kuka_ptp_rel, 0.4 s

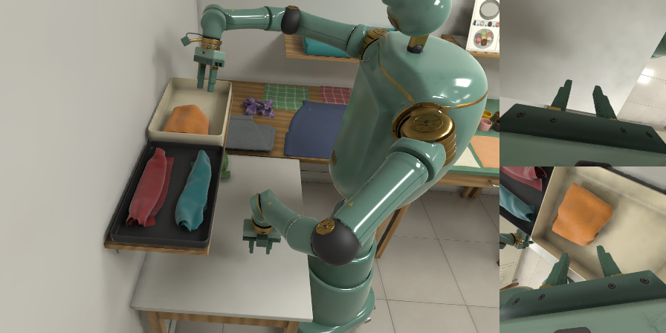R joints 95 33 -85 67 -102 93 -35, 582 -167 439, 10 40 -91, 66 -71 -24, 52. L joints 67 46 -107 102 83 -72 -5, 368 235 113, 0 0 -100, -100 0 0, 41. Torso joints 499. Base. Camera 423 851 1028, -1 -74 -68, -100 -4 5

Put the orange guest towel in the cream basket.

R: PTP_REL {A1 -3.84, A2 -1.11, A3 3.60, A4 -8.86, A5 5.89, A6 0.63, A7 3.00}
L: PTP_REL {A1 0.01, A2 0.01, A3 -0.01, A4 0.08, A5 -0.04, A6 -0.04, A7 0.10}
